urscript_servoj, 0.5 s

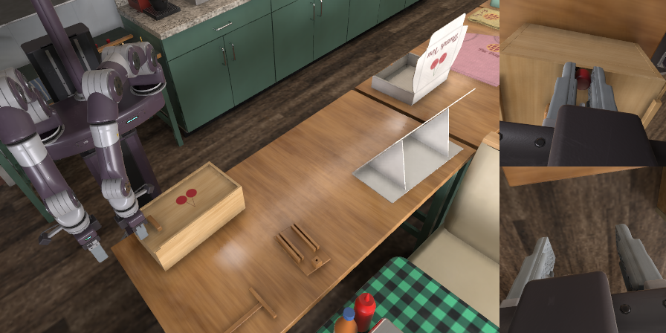R joints 7 41 18 102 0 19 -102, 435 -232 184, 0 0 -100, 100 9 0, 65. L joints -38 63 7 80 0 29 -47, 424 -100 127, 0 0 -100, -100 -9 0, 16. Torso joints 856. Base. Camera 1240 -154 1092, -60 36 -71, 60 79 -10
servoj([0.1152, 0.7118, 0.3123, 1.7884, -0.0010, 0.3265, -1.7780]) # right
rq_move(78) # right
servoj([-0.6690, 1.1058, 0.1281, 1.3986, -0.0003, 0.5111, -0.8130]) # left
rq_move(211) # left
set_torso([0.856])
set_base([0.000, 0.000, 0.0000])

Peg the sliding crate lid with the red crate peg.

servoj([0.1158, 0.7101, 0.3116, 1.7891, -0.0004, 0.3284, -1.7791]) # right
servoj([-0.6716, 1.1061, 0.1314, 1.4005, -0.0014, 0.5075, -0.8081]) # left
rq_move(255) # left
set_base([0.000, 0.000, 0.0001])
